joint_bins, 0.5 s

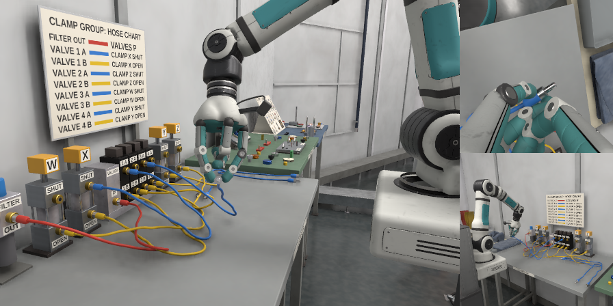R joints -19 6 116 26 61 -21, 444 232 210, -13 36 -93, 90 44 4, 13, tips 0 -13 149, -20 6 93, 8 13 149, -9 13 149, 12 4 124. Torso joints 670. Base. Camera 159 806 393, 40 -89 -22, -91 -41 1

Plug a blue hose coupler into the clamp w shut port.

113 133 115 133 123 158 0 128 128 128 128 128 128 128 128 128 128 128 128 128 128 128 128 128 128 128
